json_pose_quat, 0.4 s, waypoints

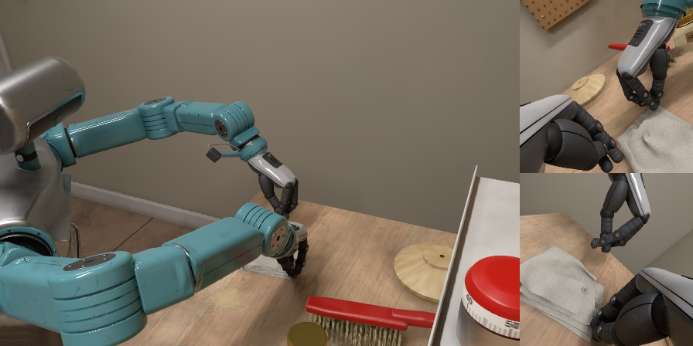R 592 -237 23, 11 10 -99, 74 66 14, 0, tips 14 43 125, 22 50 126, 5 50 125. L 610 -118 61, -6 -18 -98, -71 70 -8, 0, tips 13 -62 116, 21 -42 122, 5 -41 120. Camera 330 -939 642, 25 84 -48, 95 -31 -5
{"right": {"position": [0.592, -0.237, 0.023], "rotation": [0.029, 0.406, 0.911, 0.065], "gripper": 0.000, "thumb": [0.014, 0.043, 0.125], "index": [0.022, 0.050, 0.126], "middle": [0.005, 0.050, 0.125]}, "left": {"position": [0.610, -0.118, 0.061], "rotation": [0.065, 0.383, -0.918, 0.073], "gripper": 0.000, "thumb": [0.013, -0.062, 0.116], "index": [0.021, -0.042, 0.122], "middle": [0.005, -0.041, 0.120]}}

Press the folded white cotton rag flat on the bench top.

{"right": {"position": [0.592, -0.237, 0.030], "rotation": [0.031, 0.406, 0.911, 0.066], "gripper": 0.004, "thumb": [0.015, 0.034, 0.125], "index": [0.022, 0.059, 0.126], "middle": [0.005, 0.060, 0.125]}, "left": {"position": [0.601, -0.125, 0.060], "rotation": [0.072, 0.389, -0.914, 0.092], "gripper": 0.001, "thumb": [0.016, -0.059, 0.118], "index": [0.019, -0.039, 0.121], "middle": [0.005, -0.045, 0.123]}}
